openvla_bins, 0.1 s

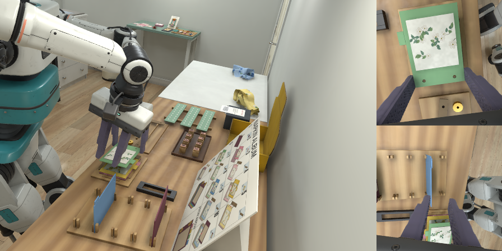R -196 77 703, -35 75 55, -88 -47 7, 34. L -209 70 1002, -16 90 41, -96 -24 15, 92. Base. Camera 620, 14 -87 -47

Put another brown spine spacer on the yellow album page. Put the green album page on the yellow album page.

126 133 127 124 127 116 68 128 129 128 128 128 128 170 128 128 128
